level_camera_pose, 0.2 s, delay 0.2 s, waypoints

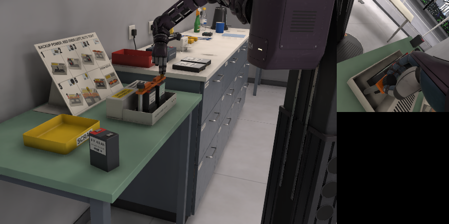R -12 335 1381, 0 100 0, -2 0 -100, 20, tips 12 23 104, 20 54 105, 4 55 105, -9 36 47, -18 35 42. Base. Camera 484, 1 35 94, 100 -4 0
R497584595500600500498500400020t500500500i500500500m500500500r500500500l500500500 B500500500

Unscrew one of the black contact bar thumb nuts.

R497583595500600500473500404022t500498500i500502500m500502500r500499501l501499501
